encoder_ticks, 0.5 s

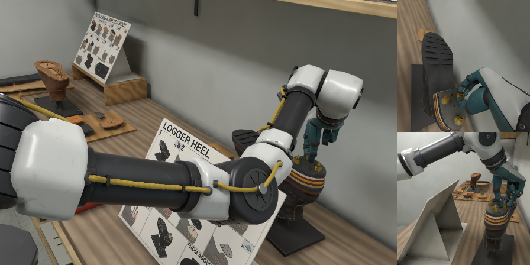R joints 44 51 63 48 -78 -16, 522 -626 237, 0 0 -100, 100 -10 0, 10, tips 15 34 124, 24 60 125, 6 59 124, -10 40 63, -21 39 57. Torso joints 405. Base. Camera -270 -427 658, 89 9 -44, 12 -99 4
2550,2627,2759,2596,1159,1861,10,15,34,124,24,60,125,6,59,124,-10,40,63,-21,39,57,405,0,0,2048

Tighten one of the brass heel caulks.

2550,2493,2801,2099,1069,2504,0,16,45,121,23,55,123,6,54,122,-10,40,59,-21,40,54,405,0,0,2048
